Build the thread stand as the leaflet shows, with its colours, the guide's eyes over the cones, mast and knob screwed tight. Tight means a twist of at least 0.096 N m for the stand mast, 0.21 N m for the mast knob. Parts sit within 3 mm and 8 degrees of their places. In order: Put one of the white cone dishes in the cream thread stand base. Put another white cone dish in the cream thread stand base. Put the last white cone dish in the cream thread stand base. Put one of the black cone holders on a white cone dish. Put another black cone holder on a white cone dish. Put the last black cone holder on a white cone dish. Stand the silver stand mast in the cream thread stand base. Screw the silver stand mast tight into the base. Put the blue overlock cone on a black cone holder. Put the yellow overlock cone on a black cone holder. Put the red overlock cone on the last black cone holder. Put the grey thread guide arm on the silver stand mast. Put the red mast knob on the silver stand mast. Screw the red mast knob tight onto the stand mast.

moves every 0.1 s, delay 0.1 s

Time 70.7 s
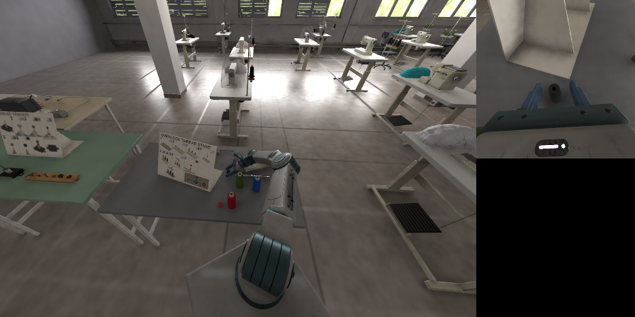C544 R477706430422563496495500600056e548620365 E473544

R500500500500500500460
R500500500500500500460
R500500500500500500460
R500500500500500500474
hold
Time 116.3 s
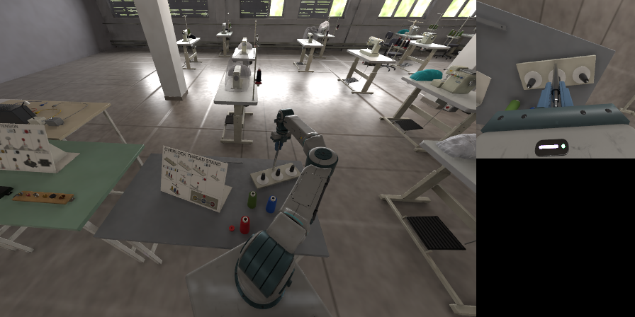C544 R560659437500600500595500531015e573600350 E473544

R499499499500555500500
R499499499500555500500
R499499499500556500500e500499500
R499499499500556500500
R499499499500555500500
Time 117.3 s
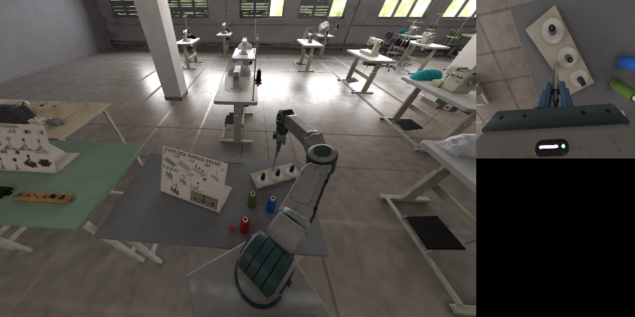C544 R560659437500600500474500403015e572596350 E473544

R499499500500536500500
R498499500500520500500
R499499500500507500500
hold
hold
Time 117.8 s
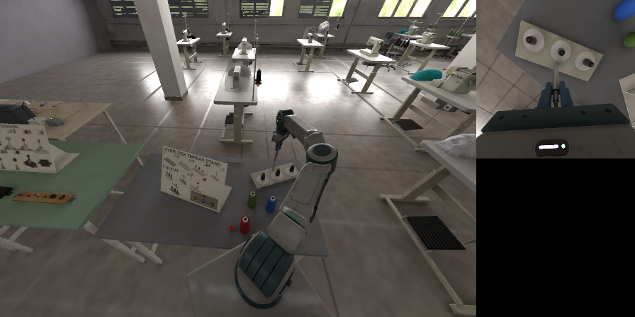C544 R560660437500600500428500430015e572596350 E473544

R499499500500500500515
hold
hold
hold
R500500500500492500500
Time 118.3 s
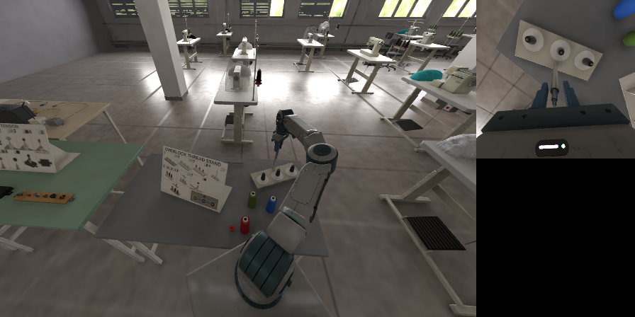C544 R560659437500600500428500431030e572595350 E473544

R500500500500479500500
R500500500500465500500
R501500500500454500500
R500500500500447500500e501506501
R500500500500445500500
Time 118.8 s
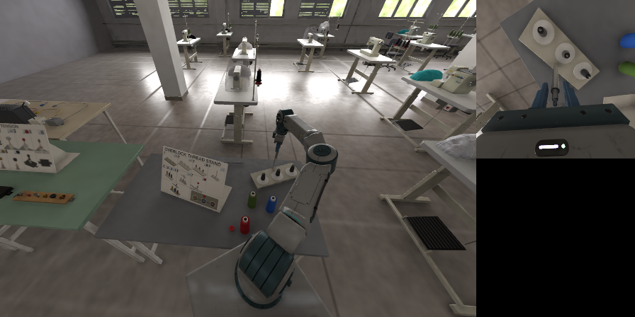C544 R560659437500600500467500406030e572596350 E473544

R500500500500445500500
R500499500500445500500
R500500499500444500500
R500500499500444500500e502505500
R500500500500445500500
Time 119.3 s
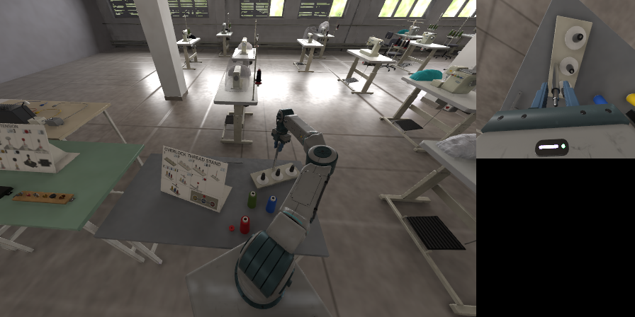C544 R560659437500600500563500422030e573598350 E473544

R500500500500445500500
R499500500500444500500
R500500500500444500500e501505500
R500500500500445500500
R500500500500445500500
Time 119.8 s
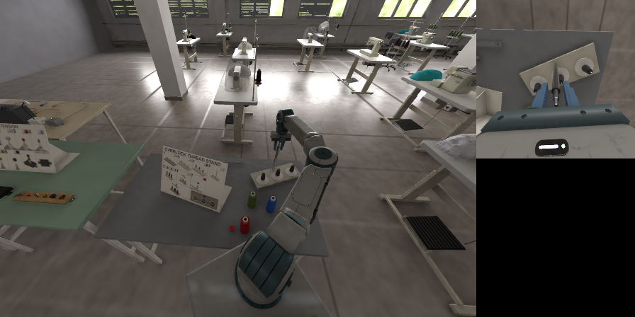C544 R560659437500600500599500513030e573600351 E473544

R500499500500444500500
R500500500500444500500
R500500500500445500500e501506500
R500500500500445500500
R500500499500445500500
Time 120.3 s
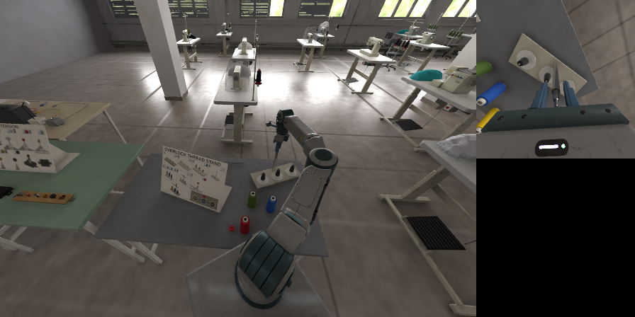C544 R560659437500600500541500591030e574601350 E473544

R500500500500444500500
R500500500500444500500
R500500500500445500500
R500500499500450500500
R500499499500458500500e500503502
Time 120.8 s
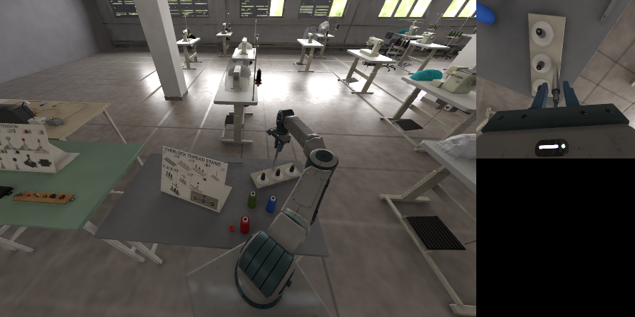C544 R560659437500600500444500583030e574602350 E473544

R500500500500471500500
hold
R500500500500497499500
hold
R500499500500500500470
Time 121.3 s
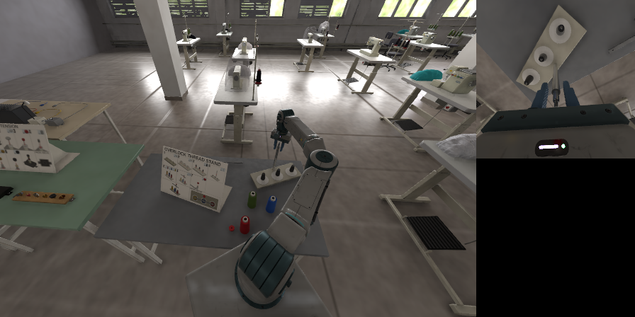C544 R560659437500600500414500551030e574603350 E473544

hold
hold
hold
R500500500500508500500
R500500500500521500500
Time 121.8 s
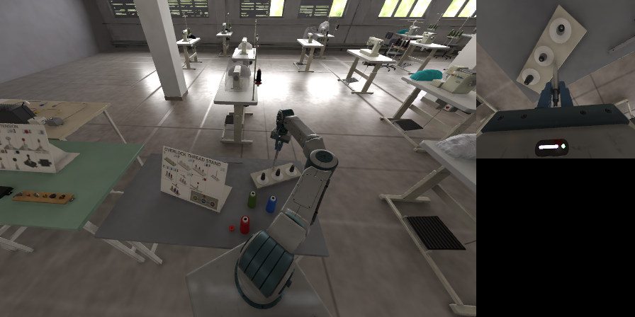C544 R560659437500600500414500551015e574603350 E473544

R500500500500535500500
R500500499500546500500
R500500499500552500500e500501501
R500500499500555500500
R500500499500556500500
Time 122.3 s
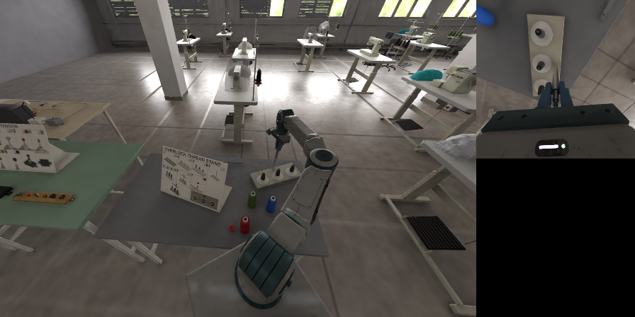C544 R560659437501600500464500593015e574602350 E473544

R500500499500556500500
R500500499500555500500
R500500499500555500500e500500500
R500500499500556500500
R500500499500556500500
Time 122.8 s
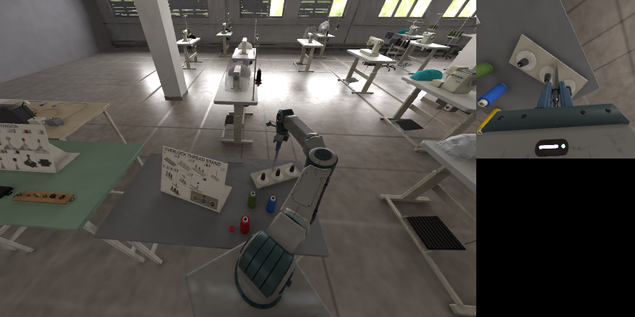C544 R560659437501600500560500580015e573601350 E473544

R500500499501555500500
R500499498501555500500e503498498
R500499498500556500500
R500499498500556500500
R500499498500555500500
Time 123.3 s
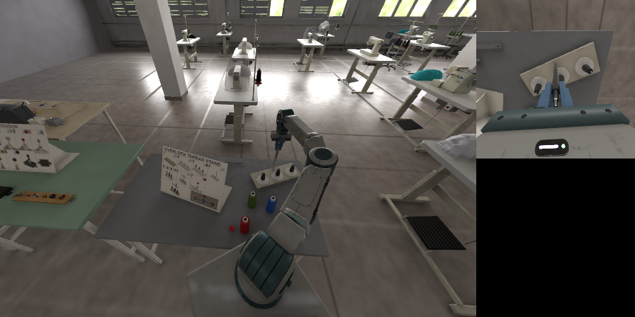C544 R560659437500600500599500490015e573600350 E473544

R500499498500555500500e501498499
R500499498500555500500
R500499499500556500500
R499499499500556500500
R499499499500555500500e500497499
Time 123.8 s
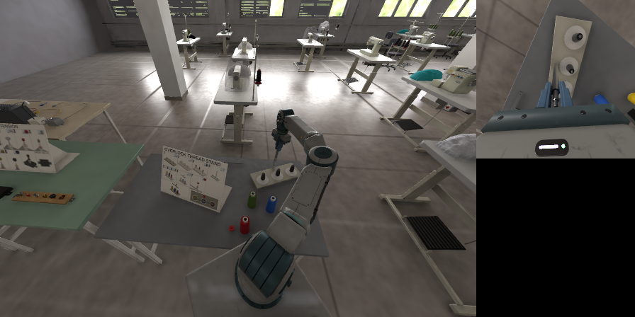C544 R560659437500600500544500410015e573598350 E473544

R499499499500555500500
R499499499500556500500
R499499499500551500500
R500499499500542500500e500498500
R500499499500528500500
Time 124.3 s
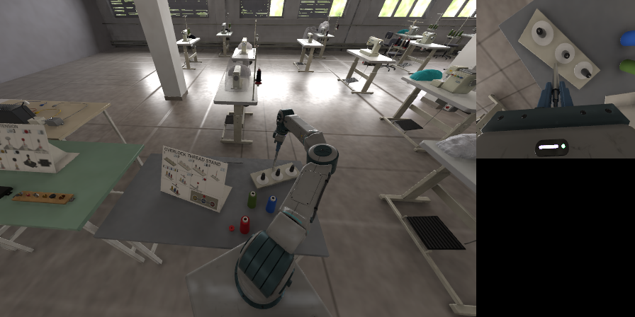C544 R560659437500600500448500414015e573595350 E473544

R500499499500513500500
hold
hold
R499499500500499500515
hold
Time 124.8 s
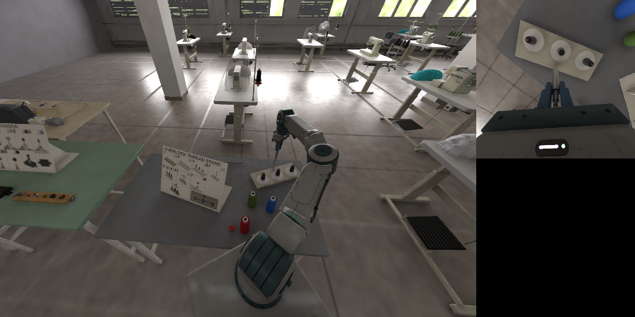C544 R560659437500600500428500431015e573595350 E473544

hold
hold
R500500500500498500500
R500500500500487500500
R500500500500473499500
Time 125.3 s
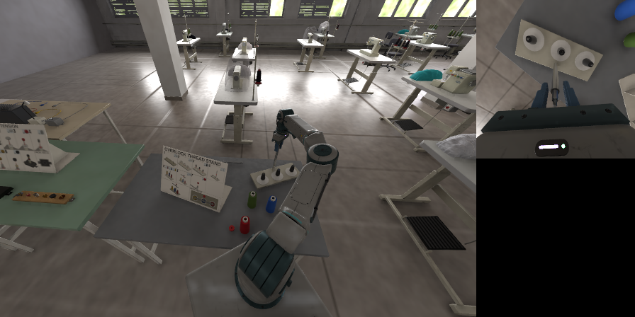C544 R560659437500600500431500428030e573595350 E473544

R500500500500459499500
R500499499500449500500
R500500499499445500500e501507501
R500500500500445500500
R500501501500445500500
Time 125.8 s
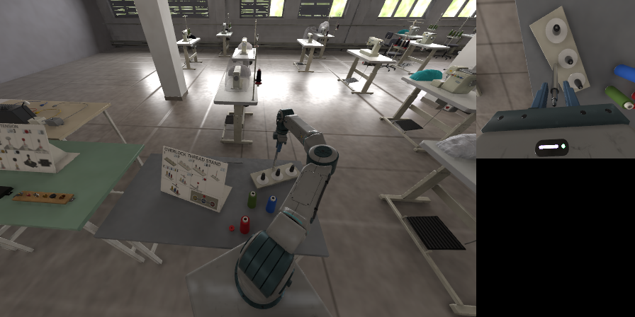C544 R560659437500600500497500400030e573597350 E473544

R500500500500444500500
R500499500500444500500
R500499500500445500500e501504500
R500500499500445500500
R500501499500445500500
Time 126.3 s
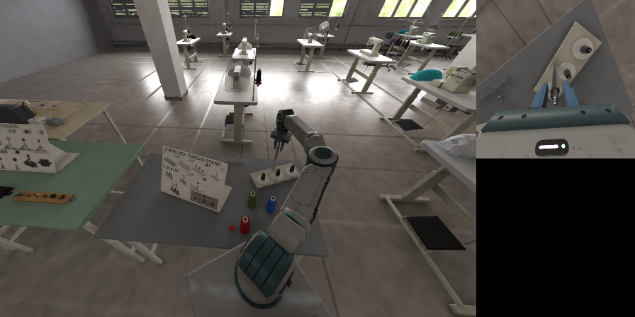C544 R560659437500600500583500445030e573599350 E473544

R500500500500444500500
R500500500500444500500e501505500
R500500500500445500500
R500500500500445500500
R500499500500444500500
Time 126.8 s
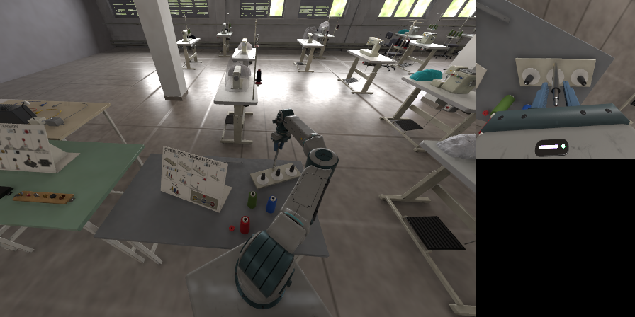C544 R560659437500600500586500551030e574601350 E473544

R500500500500444500500
R500500500500445500500e501506500
R500500500500445500500
R500500500500445500500
R500500500500445500500
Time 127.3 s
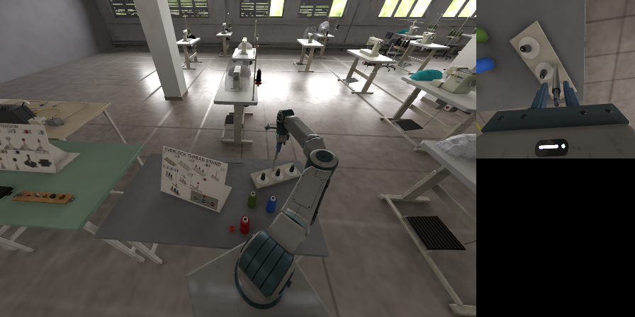C544 R560659437500600500501500600030e574602350 E473544

R500500500500444500500
R500500500500446500500
R500500500500454500500
R500500500500464499500
R500500500500479499500e500503500
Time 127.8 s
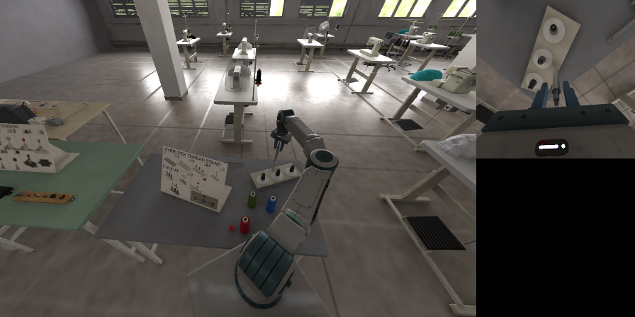C544 R560659437500600500421500561030e574602350 E473544

hold
hold
R500499500500500500470
hold
hold
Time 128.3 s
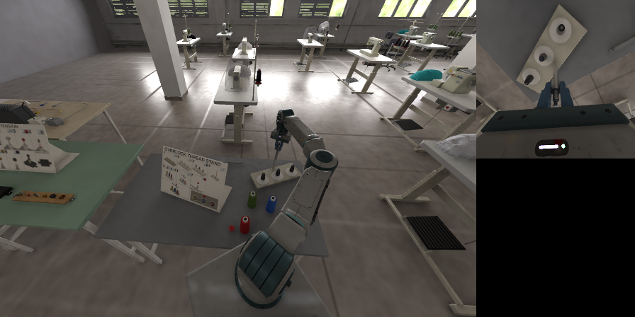C544 R560659437501600500414500551015e574603350 E473544

hold
R500500499499503500500
R500500499499514500500
R500500499500527500500
R500500499500541500500
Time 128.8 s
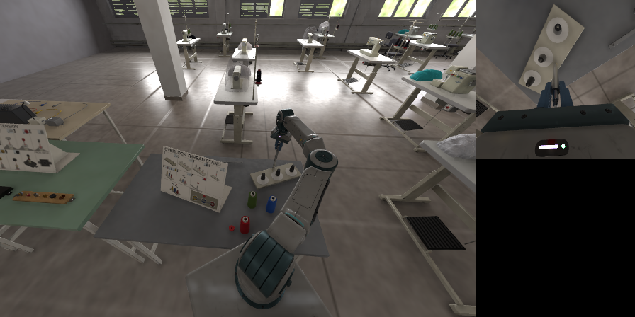C544 R560659437501600500422500562015e574603350 E473544

R500500499500551500500
R500500499500555501500e501501499
R500500499500555501500
R500499499500556500500
R500499499500556500500
